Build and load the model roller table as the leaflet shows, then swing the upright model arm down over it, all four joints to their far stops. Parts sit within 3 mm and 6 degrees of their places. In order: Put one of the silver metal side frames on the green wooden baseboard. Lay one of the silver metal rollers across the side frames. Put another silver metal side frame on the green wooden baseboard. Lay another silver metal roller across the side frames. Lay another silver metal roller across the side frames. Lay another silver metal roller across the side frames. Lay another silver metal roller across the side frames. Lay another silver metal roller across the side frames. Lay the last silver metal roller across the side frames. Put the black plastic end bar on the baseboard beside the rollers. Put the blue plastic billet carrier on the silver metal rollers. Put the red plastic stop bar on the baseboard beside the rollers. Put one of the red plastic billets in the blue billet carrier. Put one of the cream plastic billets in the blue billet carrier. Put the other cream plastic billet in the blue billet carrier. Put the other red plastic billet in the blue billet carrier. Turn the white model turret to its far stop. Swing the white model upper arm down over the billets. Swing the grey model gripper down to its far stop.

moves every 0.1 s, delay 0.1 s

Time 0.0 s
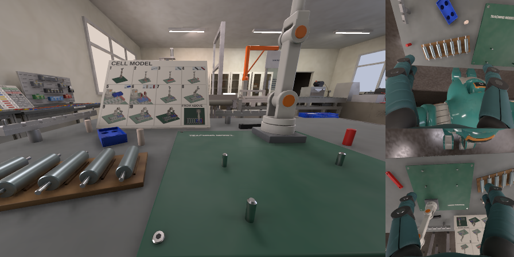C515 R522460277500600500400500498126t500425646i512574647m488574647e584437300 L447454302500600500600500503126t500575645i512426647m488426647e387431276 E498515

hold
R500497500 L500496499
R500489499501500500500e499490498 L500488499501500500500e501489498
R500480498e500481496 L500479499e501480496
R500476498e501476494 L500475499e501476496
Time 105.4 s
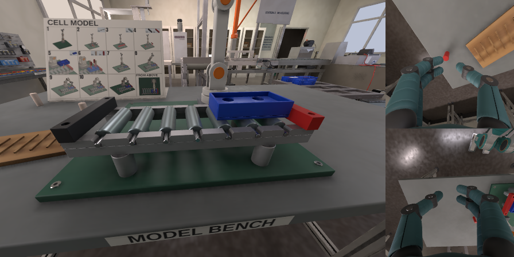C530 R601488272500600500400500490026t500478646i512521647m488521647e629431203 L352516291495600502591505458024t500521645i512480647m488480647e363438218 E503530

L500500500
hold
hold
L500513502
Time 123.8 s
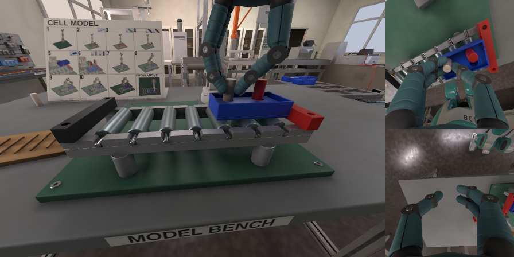C530 R600488273500600500400500490026t500478646i512521647m488520647e630432205 L514510300494600503591507460006t500511646i512488647m488488646e444444307 E503530

R476500538500500501500 L500498501t500503500i500497500m500497500
R470501546 L499492501t500504500i500496500m500495500
R467504552500500501500 L499486501t500509500i500492500m500492500
R466507554500500501500 L496480502500498500500i500494500m500494500e495487497
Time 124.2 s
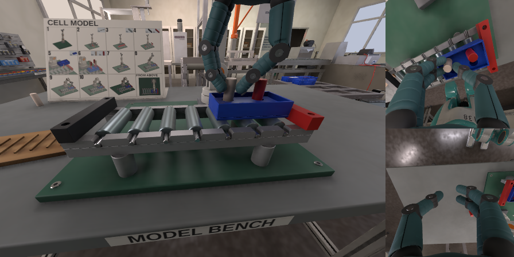C530 R591488288499600499400499490024t500479646i512520647m488520646e633439228 L514509300494600503591507460011t500514646i512485647m488485647e444443307 E503530

R466510552e483524567 L491477504500496500500i500496500m500497500e490484497
R467516549501499501500e478518557 L480478507500494500500i500499500
R469521547501499502500 L469481511500492500500
R470528546 L456489517500490500500
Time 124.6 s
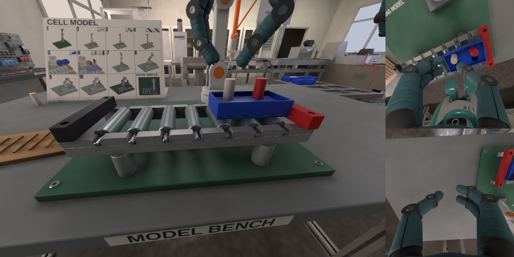C530 R576492311498600499401498490024t500479646i512520647m488520646e627450258 L509499302494600503593507465024t500521646i512480647m488480647e439437305 E503530

R471532544501500501500 L446497521500489500500
R473535542501500501500 L441500523500488500500
R477536539 L439499523500488500500e446500482
R483534532501500501500 L437499524500488500500
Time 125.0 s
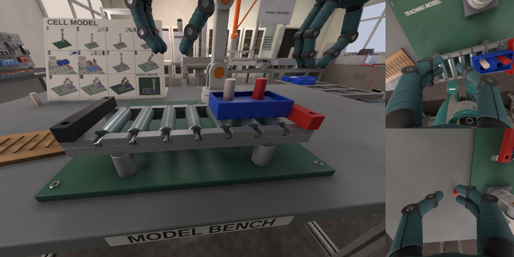C530 R564505330495600499401495490024t500479646i512520647m488520646e615459276 L488497310494600502598506480025t500522646i512480647m488480647e417437302 E503530

R488528523 L437499524500488500500
R493516512 L439500524500488501500
R498506503 L441500523500488501500
R501501500 L442501522500488500500
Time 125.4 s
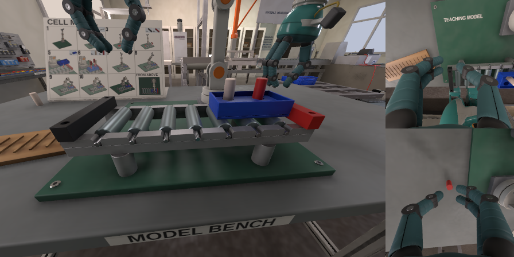C530 R558517341495600499401494490024t500479646i512520647m488520646e608466283 L461496321494600500600506498025t500522646i512480647m488480647e396439292 E503530

L441501523500488500500e473501476
L439500524500488501500
L438499524500488501500
L438503523500488500500
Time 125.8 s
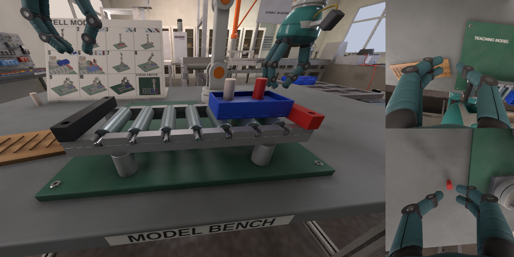C530 R558517341495600499401495490024t500479646i512520647m488520646e608466283 L435497331494600499598506516025t500522646i512480647m488480647e383440282 E503530

L439507523500489500500
L440511523501489501500
L441513523501488501500e495505495
L442517522500488500500e499506501
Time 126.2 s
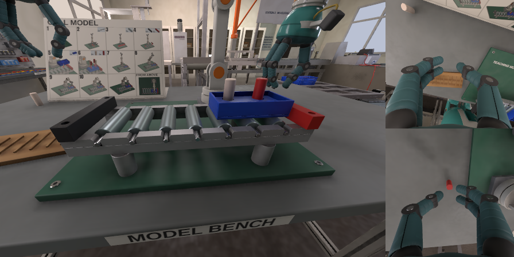C530 R558517341495600500401495490024t500479646i512520647m488520646e608466283 L408499341495600498594506533025t500522646i512480647m488480647e378443276 E503530

L443521522500488500500e502510506
L446527521501488501500e504514510
L451530519501489501500e508515514
L460527516501491501500e509517514
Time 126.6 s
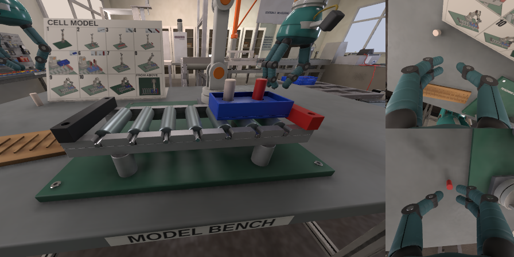C530 R558517341495600500401495490024t500479646i512520647m488520646e608466283 L383508351496600497586505550025t500522646i512480647m488480647e378448279 E503530

L469521512501493501500e509515515
L483513507501496501500
hold
L501501501500500500500
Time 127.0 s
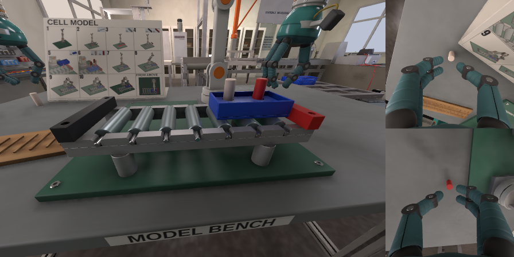C530 R558517341495600500401495490024t500479646i512520647m488520646e608466283 L370517356496600496581506559025t500522646i512480647m488480647e382453284 E503530

hold
hold
hold
hold
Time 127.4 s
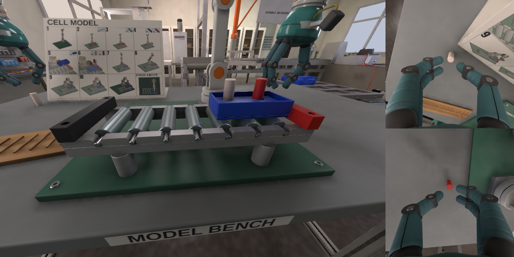C530 R558517341495600499401495490024t500479646i512520647m488520646e608466283 L370518356496600496581506559025t500522646i512480647m488480647e382454284 E503530

R500513500 L502511499
R500525501500499501500 L503523499
R500528500 L503527500
R500522500t500505500i500496500m500496500e500506500 L501522500t500495500i500505500m500504500
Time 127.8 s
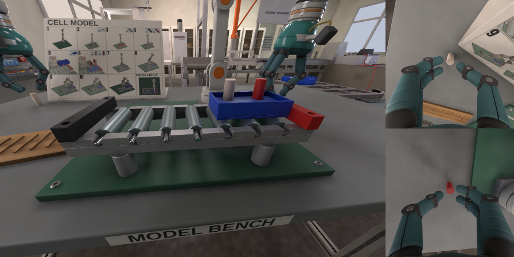C530 R558524341494600499401494489024t500479646i512520647m488520646e608469283 L370524356496600496581506559025t500522646i512480647m488480647e382455284 E503530

R500513500t500506500i500495500m500495500 L500513500t500494500m500505500
R500505501t500506500i500495500 L500505500t500494500i500506500m500505500
Rt500506500i500495500m500495500 L501502501t500494500i500506500m500505500
R499501500t500505500i500495500m500495500 Lt500495500i500506500m500505500
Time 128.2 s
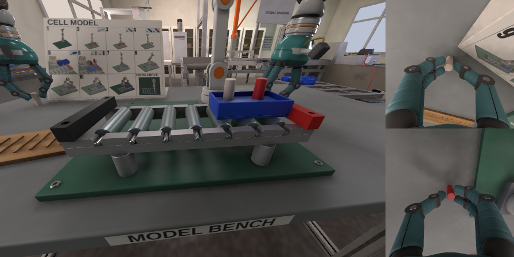C530 R558529341494600499401494489014t500485646i512515647m488515646e608470283 L371529356496600496581506559014t500516646i512485647m488484647e382458285 E503530

R500501500i500495500m500495500 Lt500498500i500502500m500502500
R500502500t500509496i500493498m500494498 Lt500491496i500507497m500507497
R500501500t500515492i500489495m500490495 Lt500487494i500510495m500508496
R500499500t500513493i500491495m500492496 L500498500t500490495i500509496m500506497
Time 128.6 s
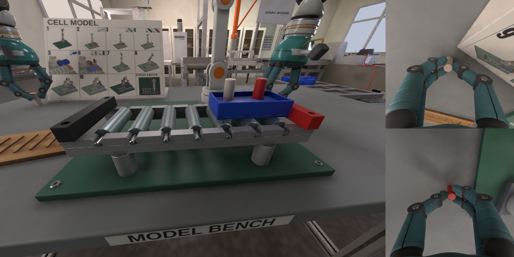C530 R558529341494600500401494489006t500489645i512512647m488511646e608471283 L371529356496600496581506559006t500512645i512488647m488489646e382458285 E503530

R501493501t500512495i500490496 L502492499t500490495i500509496m500505498
R503486501 L506483498500500501500i500510496
R507478500t500512495i500488496m500491497 L513470495t500489495i500511496m500506498
R511471500 L520458492500500502500i500512495m500507498
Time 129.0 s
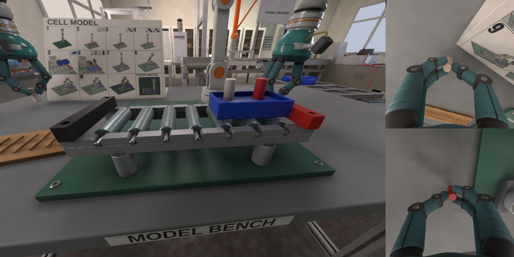C530 R559525341494600499401494489004t500490645i512512646m488511646e608469283 L373524355495600496581506559005t500511644i512488646m488490645e381456284 E503530

R519469500i500489496m500492497 L526449491500500502500t500488495
R526473500t500511495m500493497 L530446489499500502500i500513494m500507497
R532483500t500510496i500490496m500494498 L538451485499500502500t500486493i500514494m500508496
R533492500t500509496i500491496 L547459483499500502500t500485493i500515494m500509496
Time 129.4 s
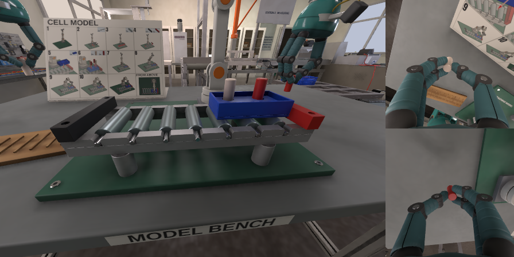C530 R568513341494600500401494489004t500490645i512512647m488510646e611464280 L384502351492600497580509559004t500510645i512488646m488491645e379447279 E503530

R526498500 L554470480499500502500t500484492e504484499
R517499500500500499500t500508497m500495498 L558480479499500502500e506486501
R508500500i500492497 L559490478499500502500t500485493e508490505
R503500500 L559497478499500502500
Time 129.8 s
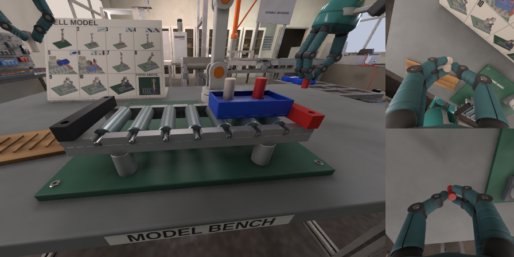C530 R578512341494600499401494489005t500490645i512512646m488511646e615462276 L407490342488599496580512559003t500510644i512488646m488491645e380439278 E503530

L560500479499500502500
L560501480499500502500
L561500479499500502500t500489495i500513495m500506498
L561500478499500502500t500491496i500511495m500504499e529493522
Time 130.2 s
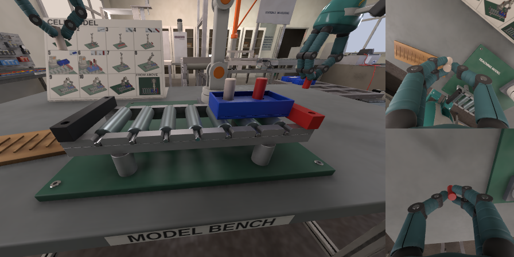C530 R578512341494600499401494489005t500489645i512512646m488511646e616462276 L433490333484599496580515559003t500510644i512488646m488491645e386437284 E503530

L560501477e532491521
L558501477500499502500i500511496
L559500478500499502500
L562499478499500502500
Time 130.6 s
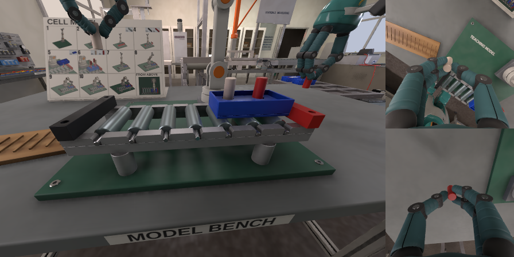C530 R578511341495600499401494489005t500489645i512512646m488511646e616462276 L459490322480598496579518559004t500510645i512488646m488490645e400434293 E503530

L563500478499500502500
L562500477499500502500t500492497m500504499e555493515
L561501477500500502500e558492510
L561502477500500502500
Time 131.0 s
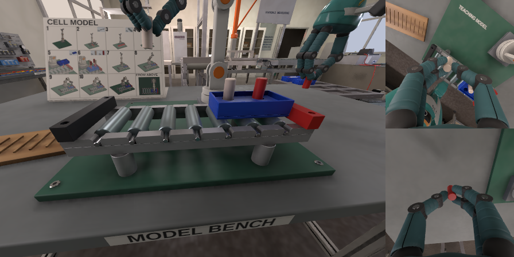C530 R578512341494600500401494489005t500489645i512512646m488511646e616462276 L486490312477597495578522559004t500511645i512488647m488490646e423432301 E503530

L561503478i500510496m500503499
L561503481500500501500t500493497m500502499
L557510481500500502500
L553516480500500502500t500492497m500503499
